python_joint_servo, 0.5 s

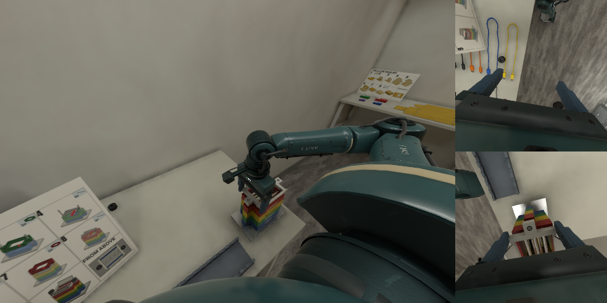R joints 66 80 -75 137 -100 86 -33, 298 -291 160, 0 0 -100, 100 -1 0, 91. L joints 91 138 -85 140 -86 94 -88, 132 459 227, 0 0 -100, -100 0 0, 110. Torso joints 440. Base. Head -36 37. Camera 100 -51 581, 64 -47 -61, -59 -81 0
right.servo_j([1.146, 1.403, -1.317, 2.398, -1.742, 1.505, -0.571])
right.gripper.move(0.091)
left.servo_j([1.596, 2.415, -1.488, 2.450, -1.507, 1.647, -1.539])
left.gripper.move(0.110)
torso.move(0.440)
base.move(0.000, 0.000, 0.000)
head.move(-0.628, 0.650)

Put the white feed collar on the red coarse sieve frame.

right.servo_j([1.124, 1.402, -1.330, 2.396, -1.770, 1.485, -0.569])
right.gripper.move(0.075)
left.servo_j([1.596, 2.416, -1.489, 2.450, -1.508, 1.646, -1.539])
